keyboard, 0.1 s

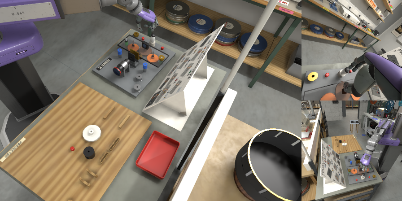R 25 712 910, -1 100 1, 96 0 26, 40, tips 15 19 122, 24 75 123, 6 75 123, -8 32 78, -18 32 70. Base. Camera 842, 5 83 56, 100 -6 0

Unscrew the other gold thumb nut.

> d12 f1 s18 e4 x1
